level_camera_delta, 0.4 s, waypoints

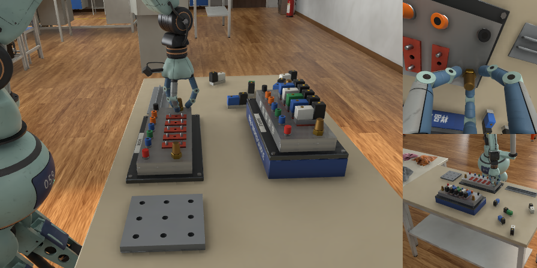R -75 411 1040, 0 100 0, 22 0 97, 34, tips 0 -25 146, 22 13 147, -21 13 146. Base. Camera 1294, -1 44 90, 100 2 0

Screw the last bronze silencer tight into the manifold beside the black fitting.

R500500500500500500486t500507500i493496500m507496500
